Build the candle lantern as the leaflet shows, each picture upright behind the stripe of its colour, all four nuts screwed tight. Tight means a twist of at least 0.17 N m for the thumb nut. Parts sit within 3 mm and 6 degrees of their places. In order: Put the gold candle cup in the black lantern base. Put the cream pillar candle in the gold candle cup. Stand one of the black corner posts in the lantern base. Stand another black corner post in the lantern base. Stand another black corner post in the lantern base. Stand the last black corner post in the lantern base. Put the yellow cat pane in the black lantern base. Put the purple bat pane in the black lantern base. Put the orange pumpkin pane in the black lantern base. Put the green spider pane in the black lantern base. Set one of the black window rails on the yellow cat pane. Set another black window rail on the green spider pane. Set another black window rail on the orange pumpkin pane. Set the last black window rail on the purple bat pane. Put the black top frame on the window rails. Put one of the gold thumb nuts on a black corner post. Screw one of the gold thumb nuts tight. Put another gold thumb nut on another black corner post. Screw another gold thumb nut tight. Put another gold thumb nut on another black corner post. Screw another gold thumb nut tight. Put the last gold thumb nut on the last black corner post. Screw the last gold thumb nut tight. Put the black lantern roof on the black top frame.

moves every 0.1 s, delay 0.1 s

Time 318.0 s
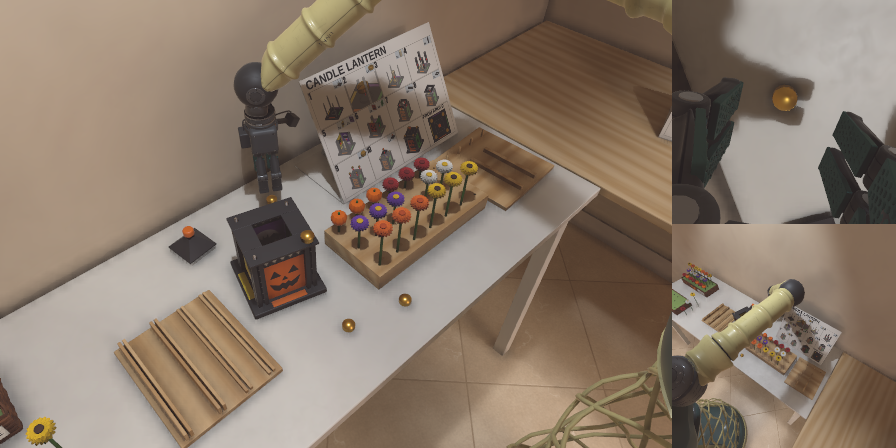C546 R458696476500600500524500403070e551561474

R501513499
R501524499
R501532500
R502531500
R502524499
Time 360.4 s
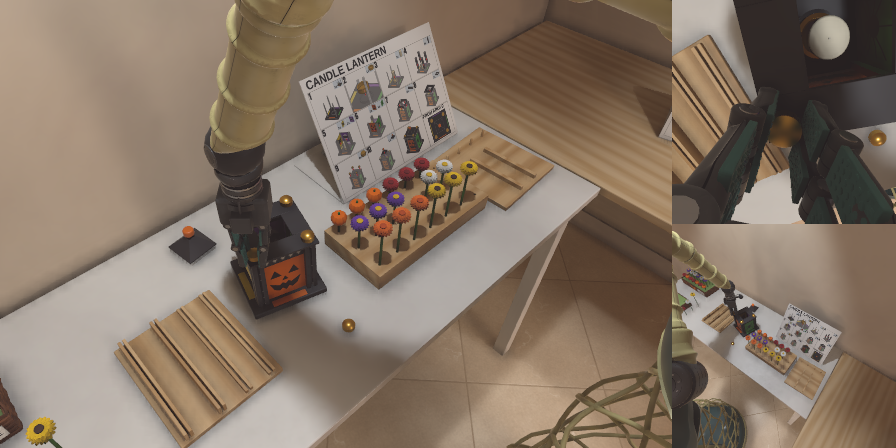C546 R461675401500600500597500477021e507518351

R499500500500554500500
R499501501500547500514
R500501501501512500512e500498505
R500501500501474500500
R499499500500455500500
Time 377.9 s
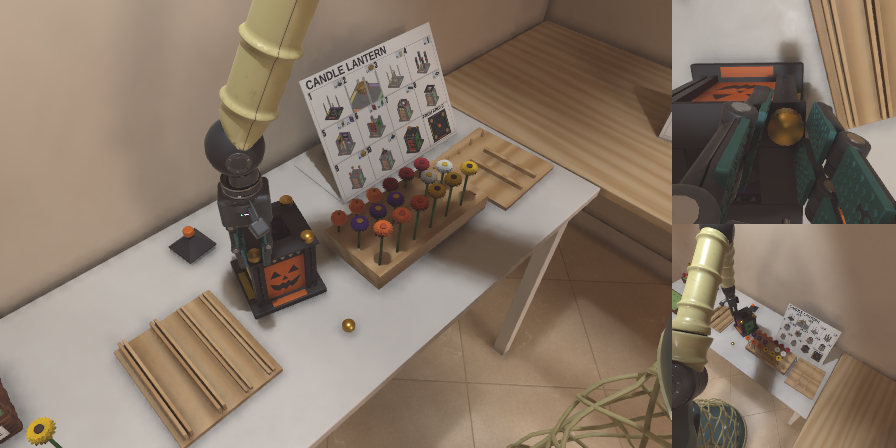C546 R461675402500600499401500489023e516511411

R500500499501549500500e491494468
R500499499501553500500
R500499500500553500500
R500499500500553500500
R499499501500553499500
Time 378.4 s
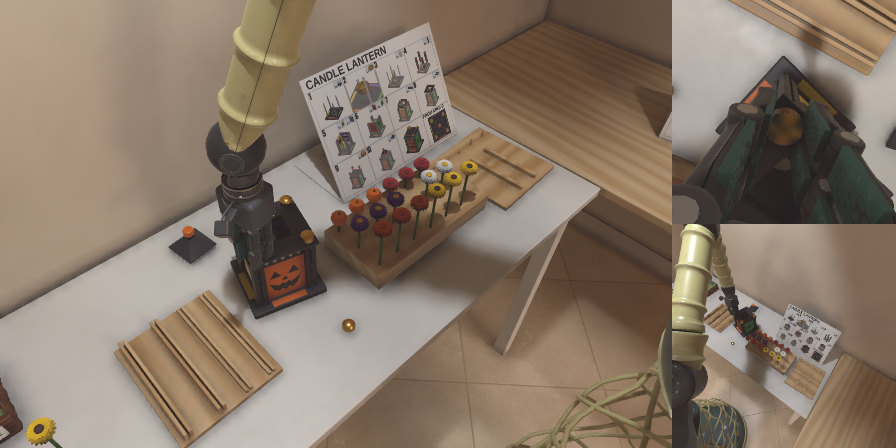C546 R462675401500600500434500575023e513508396

R498499500500552499500e493501467
R499499501501552500500
R498499501501552500500
R498499501501552500500
R498499502501552500500
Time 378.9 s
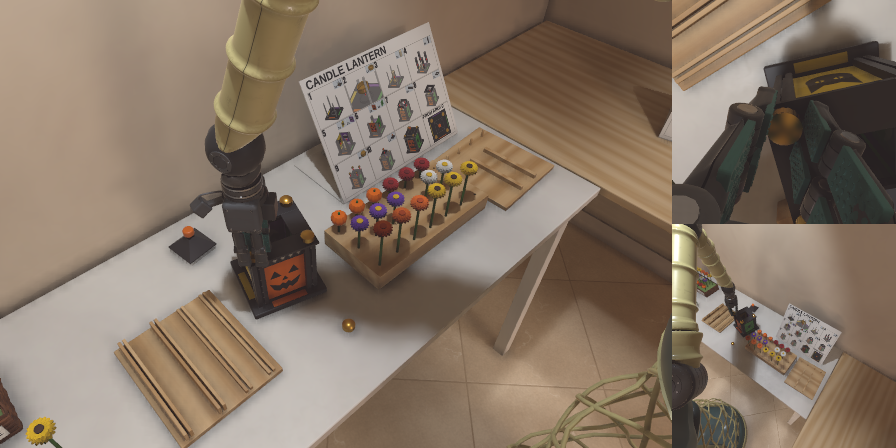C546 R462675401500600499525501597023e510509380

R498499502501553500500
R498499502502553500500
R499499502502552500500
R499499502502552500500
R499499503501552500500
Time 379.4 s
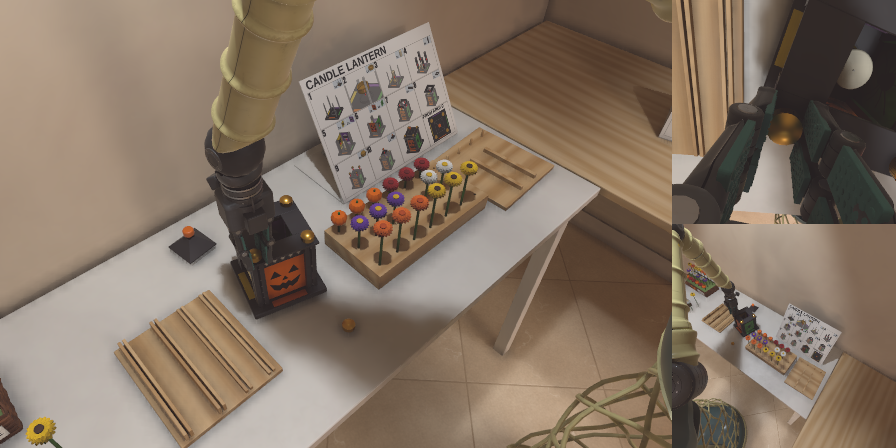C546 R461675401500600499594500533023e508513364

R499499503501553500500
R500499502501553499500
R500499501501552499500e497518461
R501499501501552499500
R501499501501549500500
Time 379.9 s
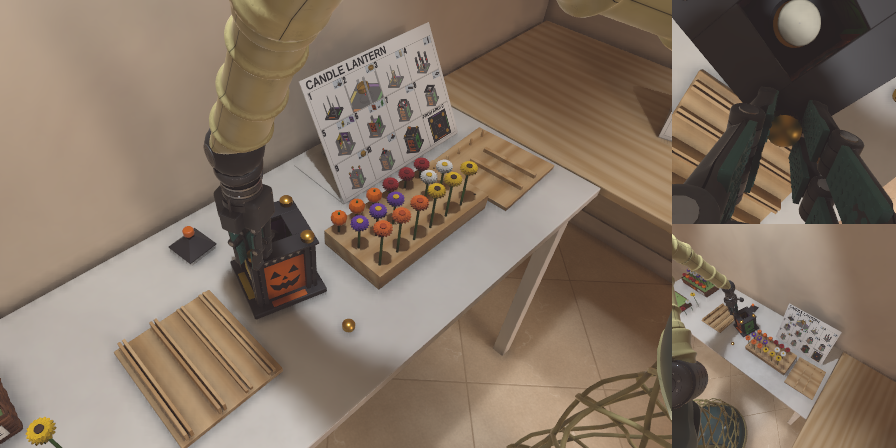C546 R461675401500600499580499440022e507520347

R501499502501532500500
R501499501501512500500
hold
hold
R500499501501510500500e500498503
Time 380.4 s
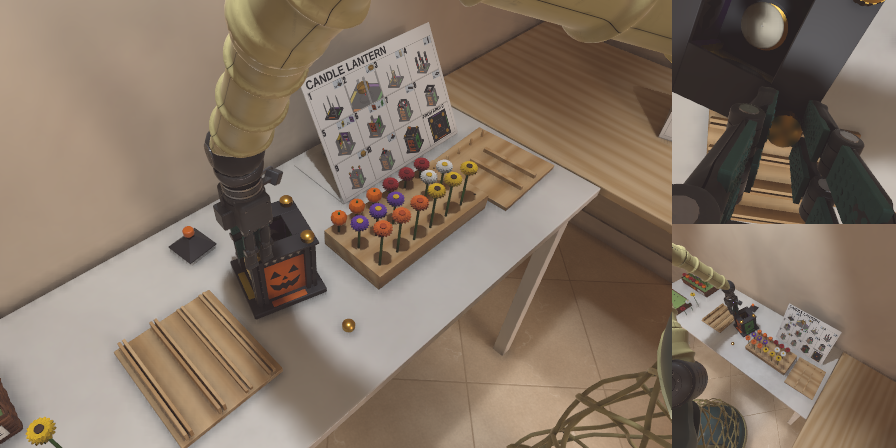C546 R461675401500600499561500420022e507522343

R500499501501518500500e500495509
R500499501500514500500
hold
hold
R500499501500501500515
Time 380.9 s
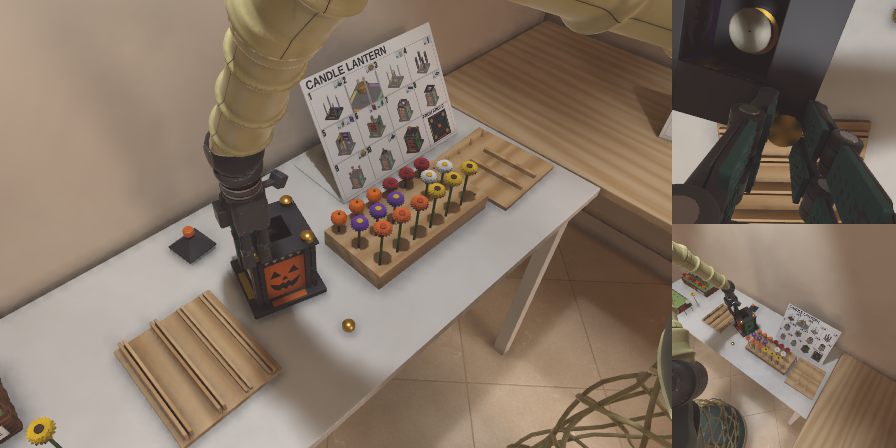C546 R461675401500600500546500411021e507521345

hold
hold
hold
hold
hold
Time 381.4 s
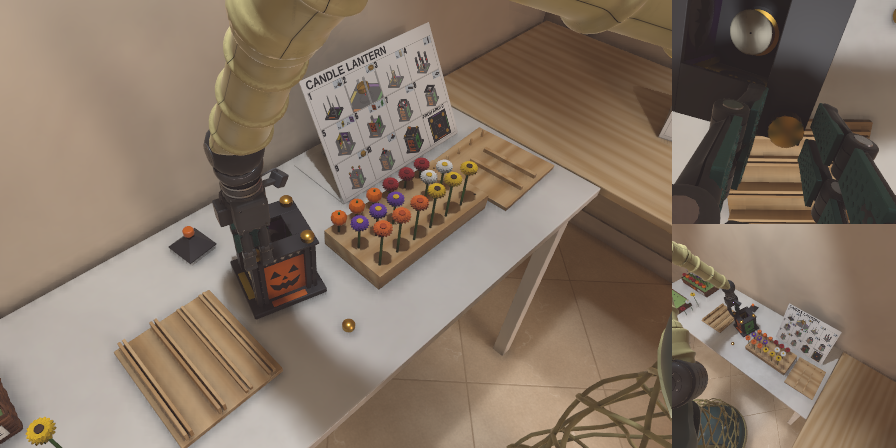C546 R461675401500600500545500411037e507521345

R500500499
R501500500
hold
R500497500e501496503
R501487499500498500500e505483510
R505478499500493500533e510470518
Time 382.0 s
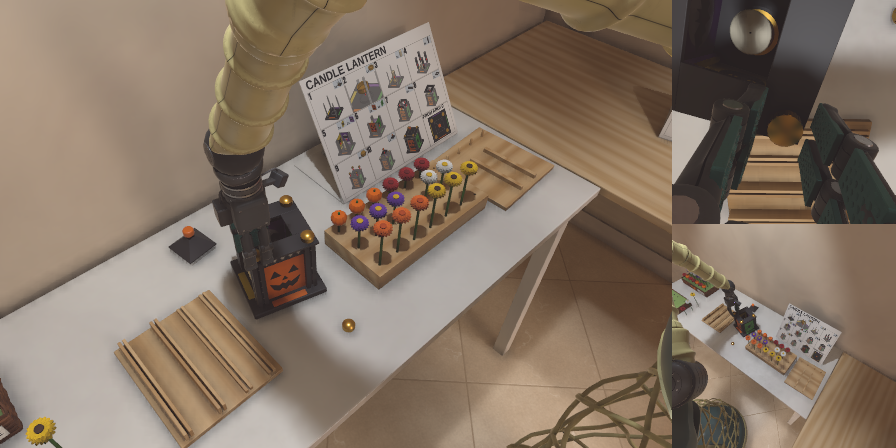C546 R461673401500600500547500412037e507518347

R517480495500477500500e513464524
R530488491500461500500e514464530
R536496489500453500500e513468536
R536501488500451499500e512475539
R535508488500451499500e509484541
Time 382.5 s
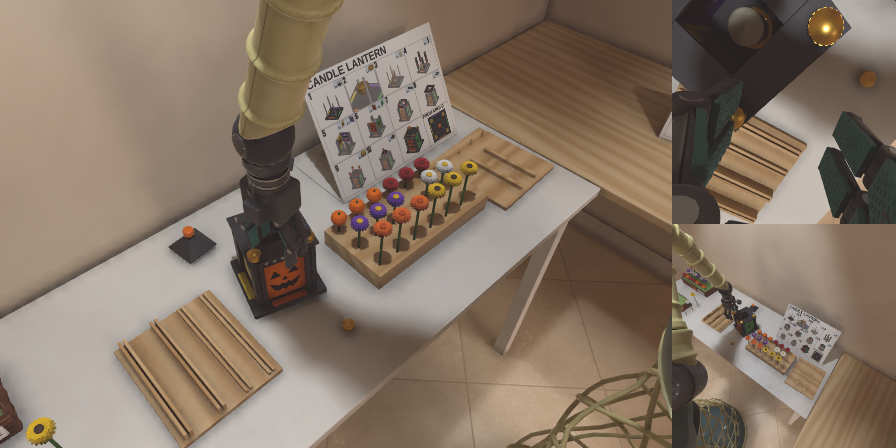C546 R476667397500600501593501462070e514500365

R535515489499452499500e504494541
R535524489499452499500
R533533488500453500500
R532541489500456500500
R530545490500460500500
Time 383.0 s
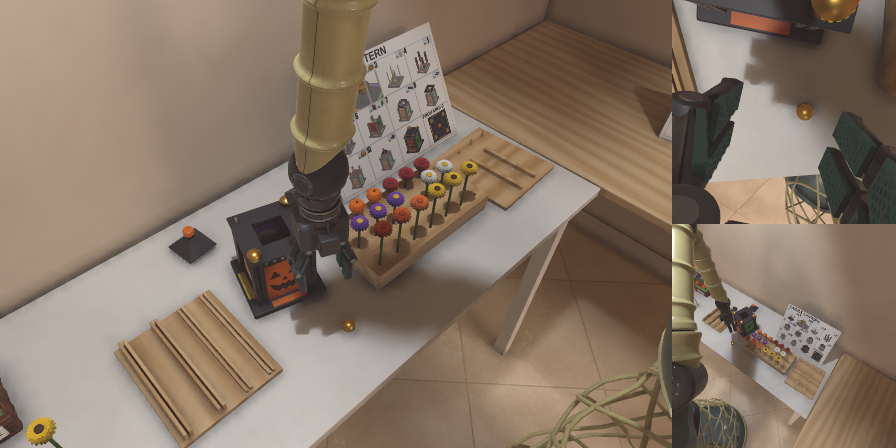C546 R495682391500600500587500549070e512506385

R526540492500467500500
R521530494500474500500
R512515496500485500500
hold
hold
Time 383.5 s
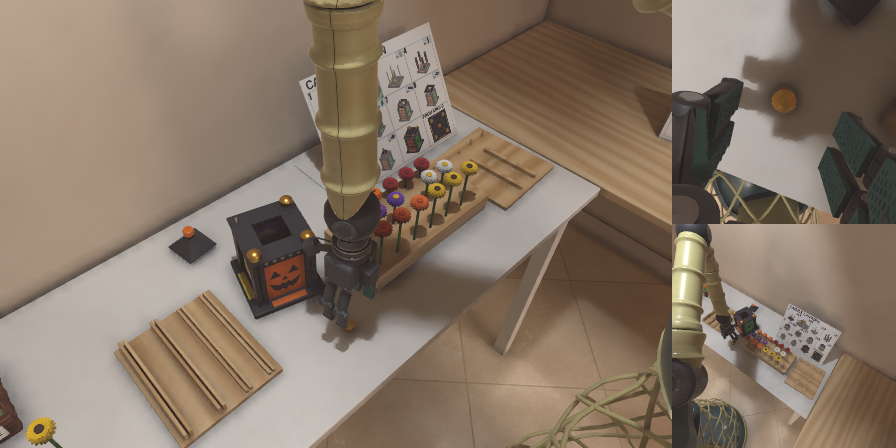C546 R504696388500600500561500579070e507518389

hold
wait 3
R499500500
hold
hold
hold
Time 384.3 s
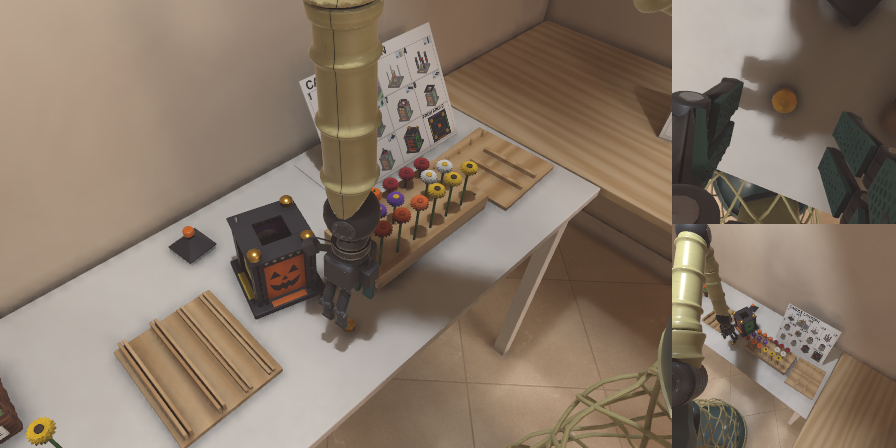C546 R504696389500600500561500579070e507518389

R501510500500500500473
R502521500
R501529500
R499532500
R499528499
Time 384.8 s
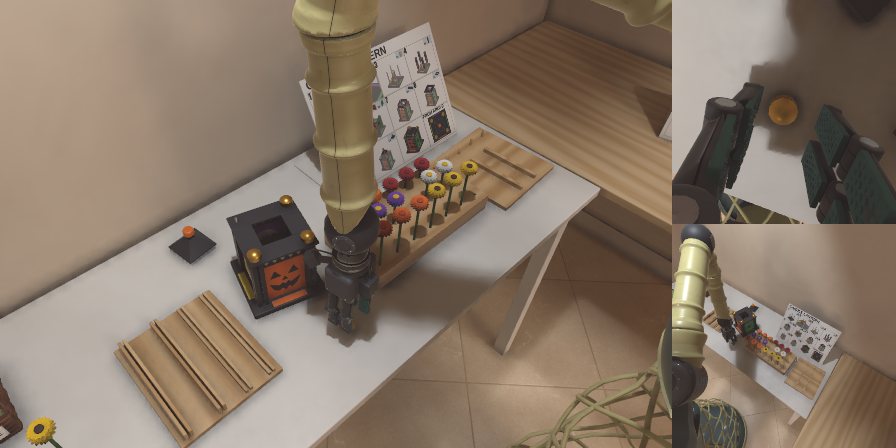C546 R504708389500600500561500579043e503529390

R500520499500500500500
R500510499
hold
R500500500
R500500500500500500469
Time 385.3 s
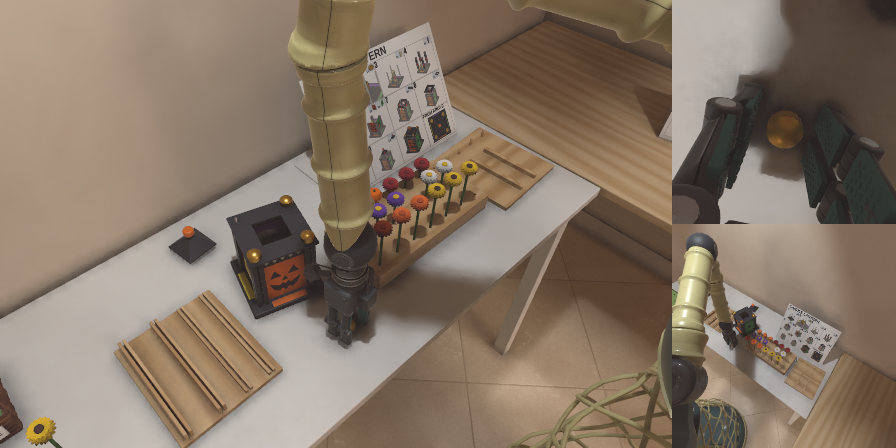C546 R504713388500600500561500579043e502535391

hold
R500499500
hold
hold
hold
R500485500
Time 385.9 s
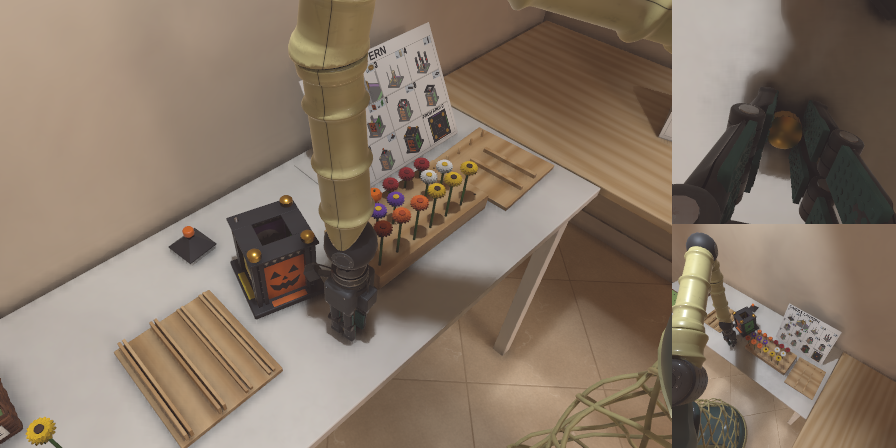C546 R504713389500600500561500579022e502535391

R500470500
R500464500
R501467500
R501480500
hold
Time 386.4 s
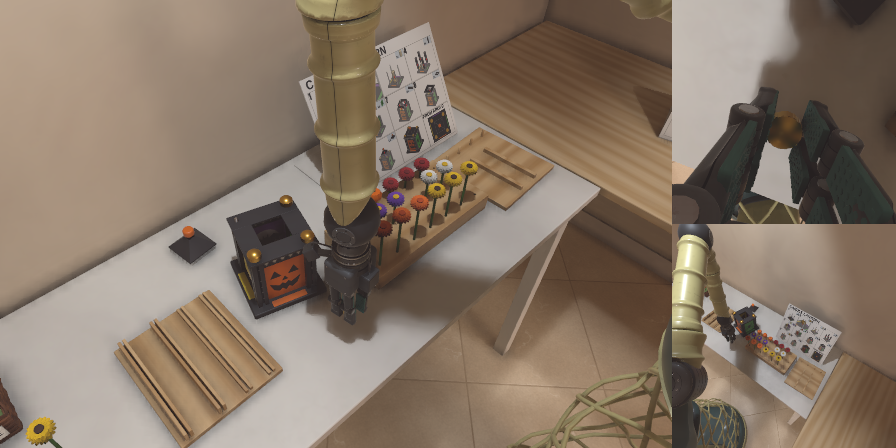C546 R504698389500600500561500579022e507520389

hold
R499500500
hold
R497493502500494500500
R491483505500484500500
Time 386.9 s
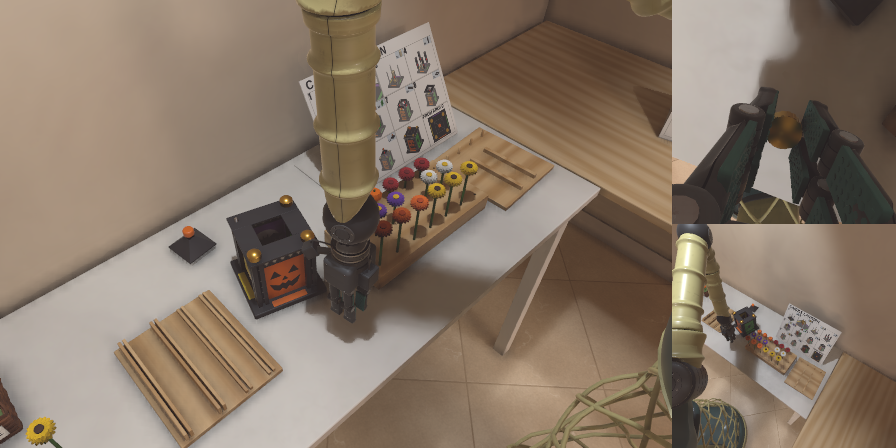C546 R503697389500600500558500581022e507519389

R485471509500472500500
R481460513500462500500
R478455516500457500500
R476454517500455500500
R476460517500454500500
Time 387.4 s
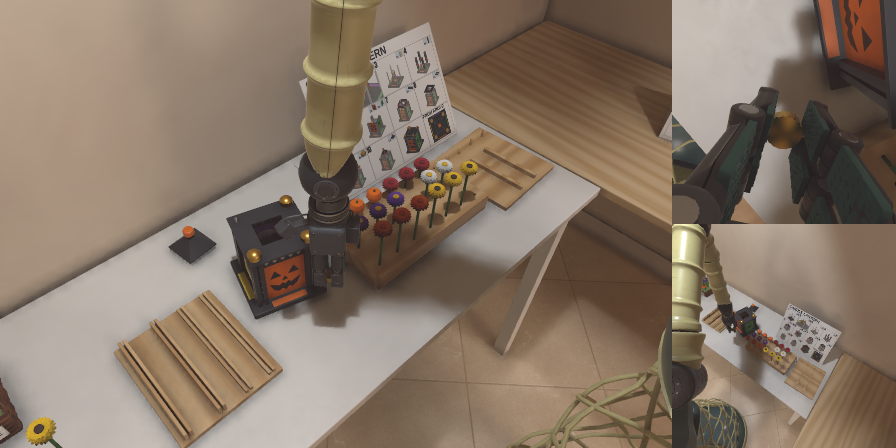C546 R493676396500600500492500600022e517500395

R476470517500454500500
R475482517500454500500
R475493518500454500500
R475498518500454500500
R475499517500454500500
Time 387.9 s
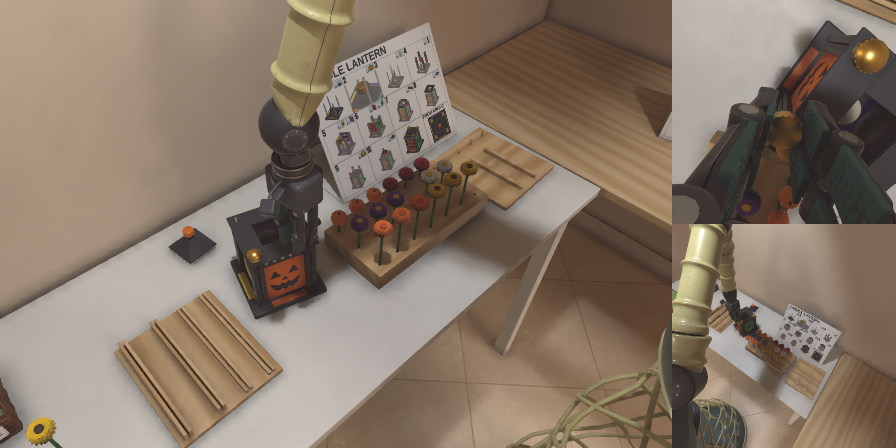C546 R479667406501600500418501557022e525499416

R475498516500454501500
R476498516500454501500
R476498516500454501500
R475498516500454500500
R475499516500454500500
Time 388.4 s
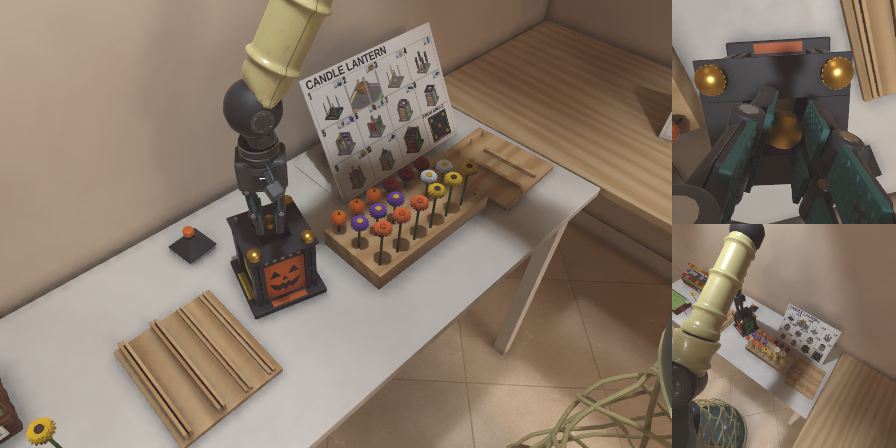C546 R465666415501600500404501472022e532511439

R476499515499454501500
R476501515499453501500
R475503515500453501500e505531522
R479508513500461501500e501529515
R485515509500473500500e498524508
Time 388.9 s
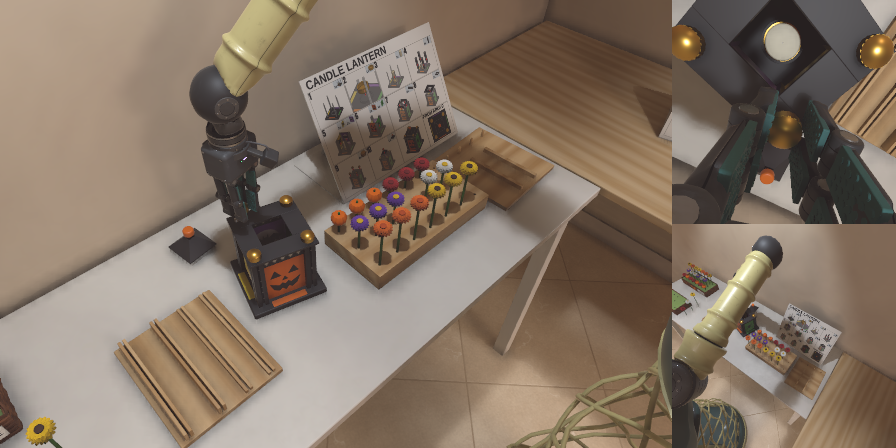C546 R452668423501600500457500410022e535528452

R492516505500485500500e496518503
R497510501e497509500
R500504498e499503500
R501501498
R501501499
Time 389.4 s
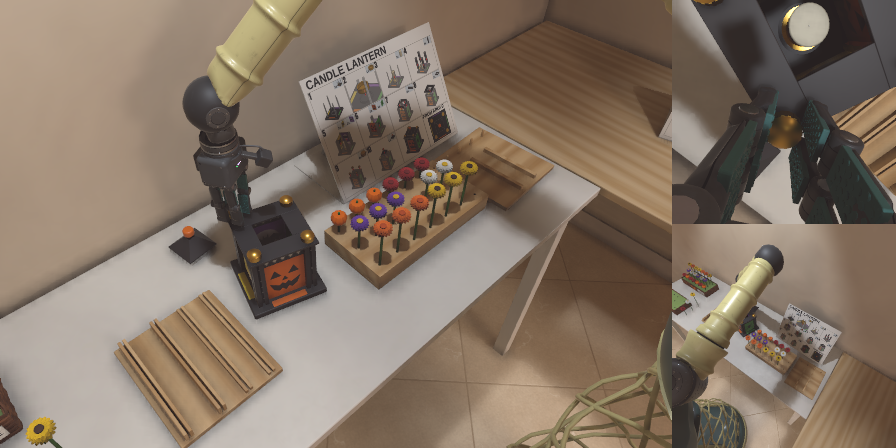C546 R450673425501600500469500405022e533533453

hold
hold
R500499499
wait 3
R500499499
hold
hold
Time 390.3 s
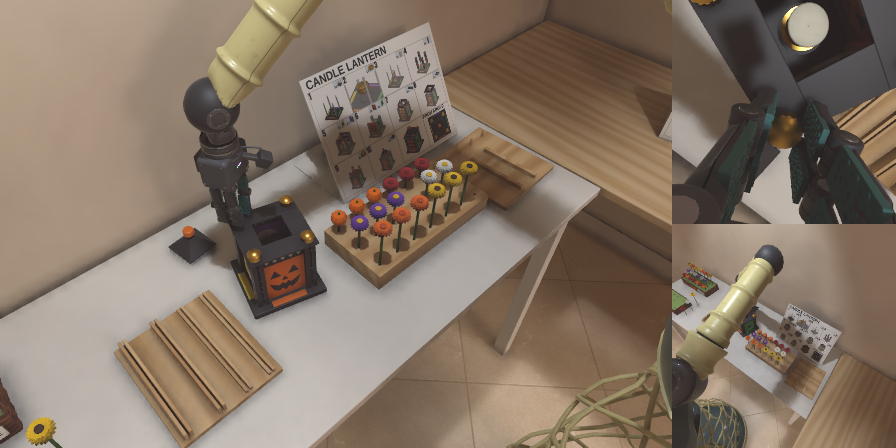C546 R450673425501600500469500405022e533533453

hold
R500500499
R500502499500499501500
R500504499
R501505499
R500504499
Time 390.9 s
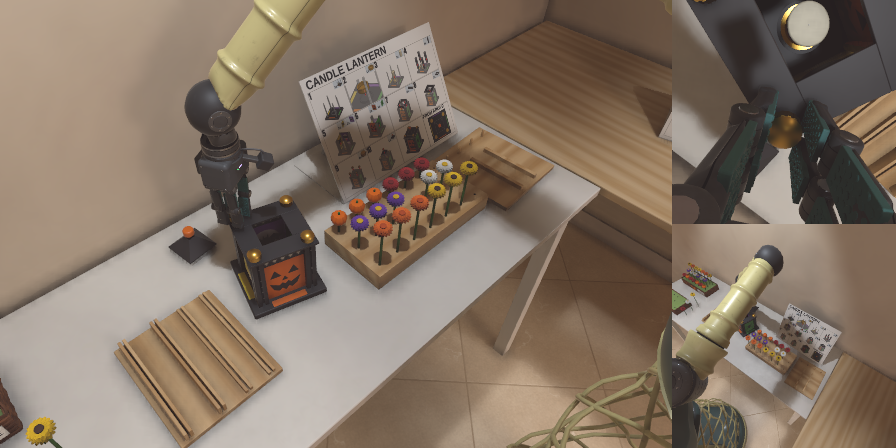C546 R450675424500600500470500405022e533534453

R500501499
hold
hold
R500501499500523500500
R500501498500547500500
R500501499500555499500e489486481
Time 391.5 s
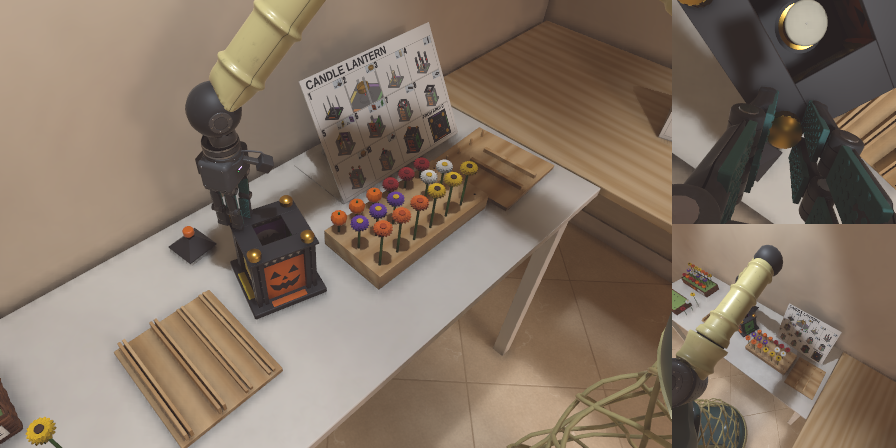C546 R450675425500600500448499414022e530531449

R500501499500555499500
R500501499500555500500e488486478
R500501499501556500500
R500501499501556499500
R500501499500555499500e488488475
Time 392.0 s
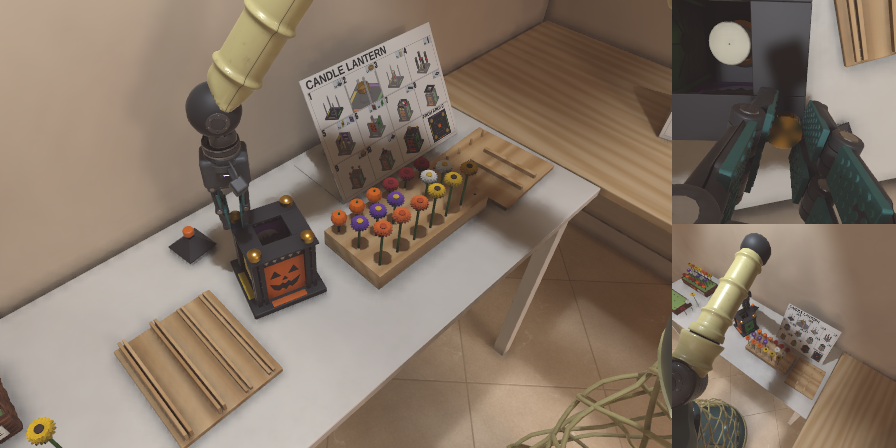C546 R450675425500600500400500502022e524524437

R500501500500555500500
R501501500500555500500
R500500499501556499500
R500500499501556499500
R500500499500555499500
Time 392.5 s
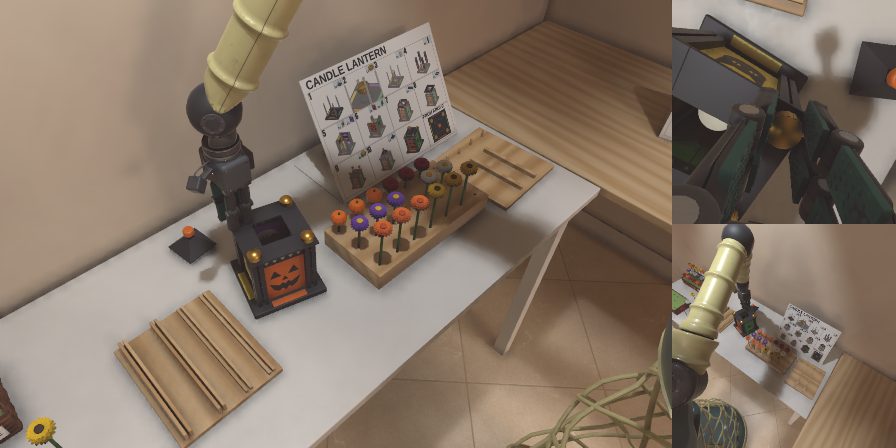C546 R450675424500600500452500588022e518518421

R500500500500555499500
R500500500500555500500
R500500499500555500500
R500500499500555499500e490500472
R500500499500555499500
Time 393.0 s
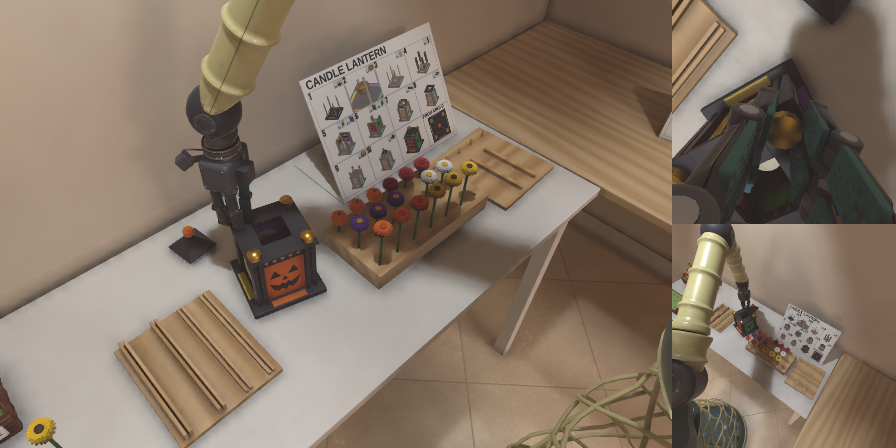C546 R450675424500600500552500585022e512516405

R500500499500555500500
R500500500500555500500
R500500500500554500500
R500500500500554500500
R500500499500555500500
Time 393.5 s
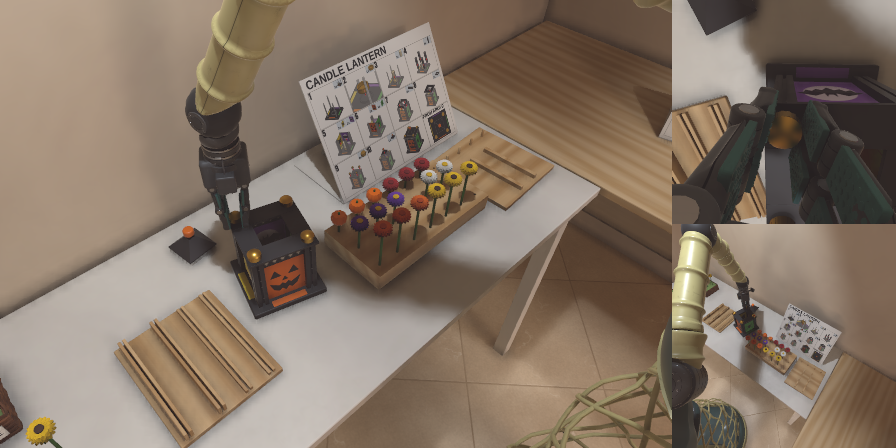C546 R450675424500600500600500498022e507518389

R500500499501547500515
R500500499501508499511
R501500500500467499500
R500499502500448500500
R500499502500445501500
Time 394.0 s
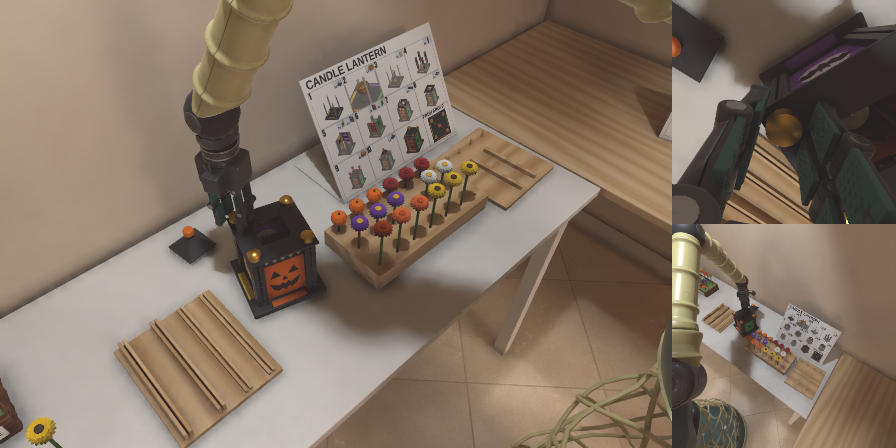C546 R450675424501600500598499482033e507518389

R500500499500445500500
R500500498500444500500
R500499499500445500500
R500499501500445500500
R501499501500445500500
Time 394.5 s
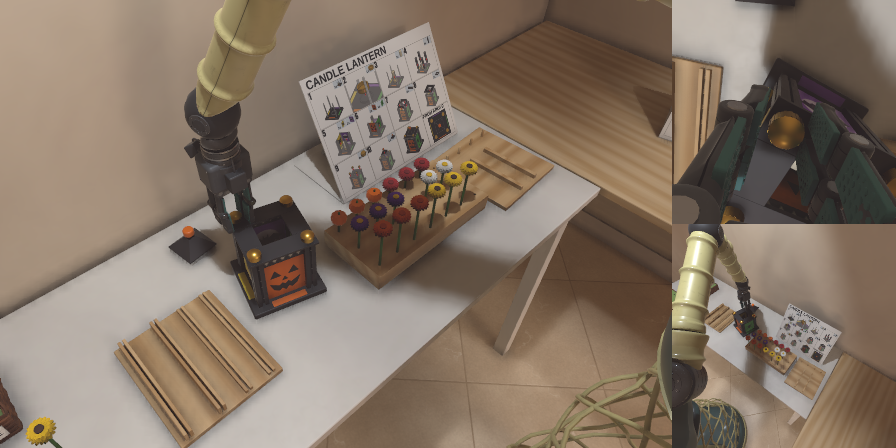C546 R450675424500600501564500577033e512516405

R500500500499446500500
R500500499500446500500
R501500500500445500500
R501499499500445500500
R501500500500446500500e513509533
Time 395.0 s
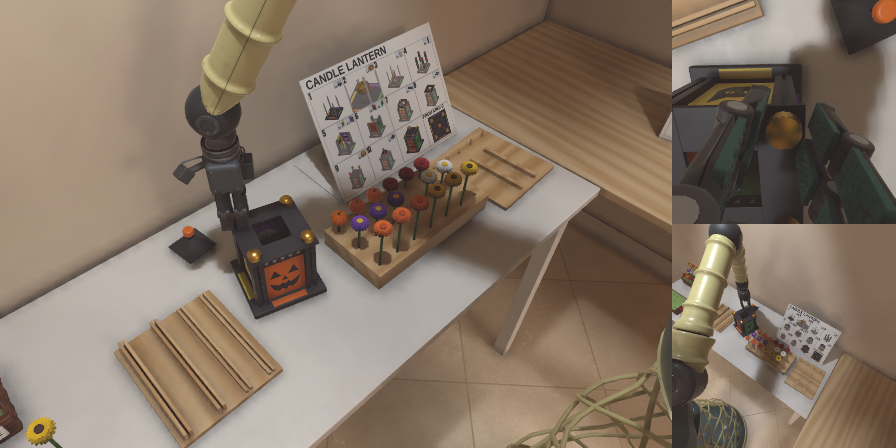C546 R450675425500600500465500594033e518518422

R500500500500445500500
R500500500500445500500
R500500499500445500500
R500500499500446500500
R500500500499446500500
